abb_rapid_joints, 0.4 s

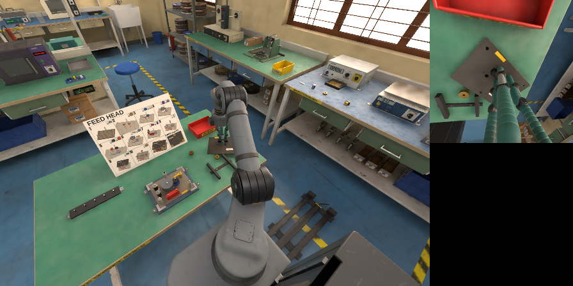R joints 52 -26 58 67 -24 67 -91, 569 -344 30, -6 -7 -100, 77 -64 0, 23. Torso joints 727. Base. Camera 5 122 762, 56 -40 -72, -58 -81 0
MoveAbsJ [51.6,-26.4,57.7,67.0,-23.9,66.5,-90.7], vmax, fine, tool0;
g_MoveTo 22.6;
Set_torso [727.0];
Set_base [0.0,0.0,0.0];

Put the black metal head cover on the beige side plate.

MoveAbsJ [52.0,-29.1,48.4,71.5,-25.1,72.9,-83.0], vmax, fine, tool0;
g_MoveTo 10.2;
Set_base [0.0,-0.1,0.0];
